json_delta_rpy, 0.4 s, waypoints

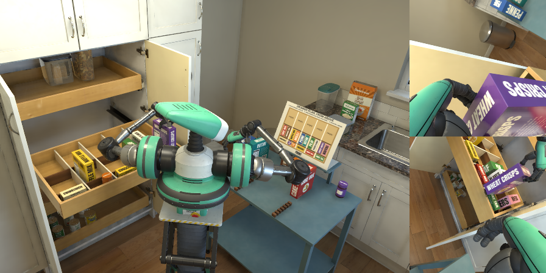R 390 -172 1141, 21 -4 -98, 16 99 -1, 61, tips 15 9 124, 23 85 126, 6 85 126, -10 40 66, -21 39 59. L 527 247 1185, 33 38 -86, -76 65 0, 46, tips 15 -17 124, 24 -78 125, 8 -79 125, -10 -43 56, -22 -42 51. Base. Camera -1209 -135 2153, 86 7 -50, 10 -99 4

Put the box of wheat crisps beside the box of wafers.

{"right": {"position": {"x": 0.2, "y": 0.0, "z": 0.2}, "rotation": {"roll": -0.2, "pitch": -0.2, "yaw": 0.3}, "thumb": {"thumb_x": 0.1, "thumb_y": 0.2, "thumb_z": 0.0}, "index": {"index_x": 0.0, "index_y": 0.2, "index_z": 0.0}, "middle": {"middle_x": 0.0, "middle_y": -0.3, "middle_z": 0.0}, "ring": {"ring_x": 0.4, "ring_y": -0.3, "ring_z": 0.2}, "little": {"little_x": 0.6, "little_y": -0.1, "little_z": -0.7}}, "left": {"position": {"x": 63.3, "y": 63.6, "z": -7.8}, "rotation": {"roll": 0.0, "pitch": -0.3, "yaw": 0.6}, "grip": 0.33, "thumb": {"thumb_x": 3.5, "thumb_y": -42.8, "thumb_z": -15.9}, "index": {"index_x": -1.9, "index_y": 23.1, "index_z": -6.1}, "middle": {"middle_x": -2.3, "middle_y": 22.7, "middle_z": -7.3}, "ring": {"ring_x": -0.3, "ring_y": 0.5, "ring_z": -0.6}, "little": {"little_x": 0.4, "little_y": 0.0, "little_z": 0.0}}, "base": {"forward": 0.1, "left": 0.0, "turn_left": 0.1}}
